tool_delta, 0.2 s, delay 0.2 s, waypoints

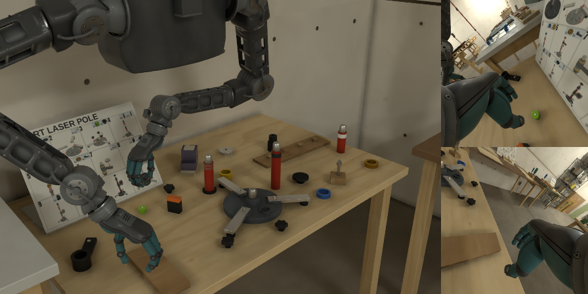R -201 683 867, 0 100 0, 99 0 -16, 48, tips 15 15 124, 21 78 126, 4 78 125, -12 79 121. L -248 680 1247, 1 100 0, 61 0 79, 42, tips 15 -18 125, 21 -76 126, 4 -75 125, -13 -76 122. Base. Camera 805, -1 42 91, 100 2 0

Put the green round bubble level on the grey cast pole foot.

R500500500500500501499t500499500i500500500r500499500 L513493503500500511500t500500500i500501500m500500500r500500500 B500500500
